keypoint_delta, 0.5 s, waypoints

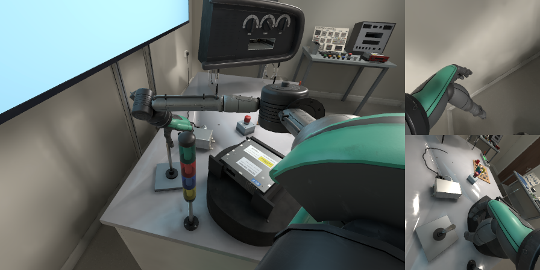R -75 430 484, -2 100 2, 76 0 65, 38, tips 15 21 125, 24 74 125, 6 74 126, -10 41 66, -22 39 59. L -497 465 48, 1 100 -1, 97 -1 -23, 96, tips 15 12 123, 21 -106 124, 4 -106 125, -13 -107 122, -28 -104 102. Base. Head -42 38. Camera 1411, 2 64 77, 100 -3 0

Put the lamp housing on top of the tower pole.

R683471593485499507493498518t500496500i500503500m500503500r500500500l500500500 L501500500500499500500499500 B500500500
